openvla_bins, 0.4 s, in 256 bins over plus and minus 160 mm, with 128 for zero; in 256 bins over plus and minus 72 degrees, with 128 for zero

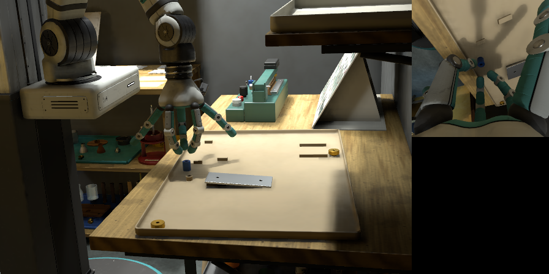R -47 20 1271, 7 99 15, 9 15 -99, 30, tips 0 -23 146, 113 -37 129, 13 18 147, -14 18 147, -112 -36 130. Base. Camera 438, -6 -96 -29

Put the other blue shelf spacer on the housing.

129 134 129 128 128 128 47 128 128 128 128 128 128 128 128 128 128 128 128 128 128 128 128 128 128
